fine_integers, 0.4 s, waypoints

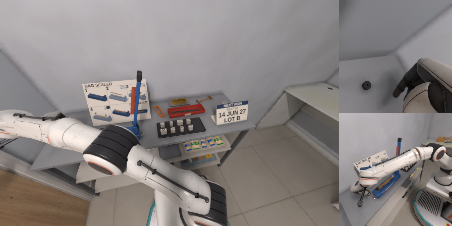R 531 662 905, 17 -14 -98, 87 49 8, 24, tips 21 35 176, 21 99 178, 9 62 105, -14 57 94, -31 56 84. Base. Camera 21 142 1449, 71 -15 -69, -20 -98 0
53067,66168,90542,14833,25206,-568,2405,2067,3480,17640,2145,9851,17793,888,6179,10480,-1423,5708,9394,-3059,5570,8412,0,0,0

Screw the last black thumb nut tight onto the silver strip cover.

54091,71247,89042,8779,27072,-665,2385,2068,3459,17656,2154,9823,17784,876,6206,10521,-1432,5755,9317,-3026,5574,8422,-2,-11,-1
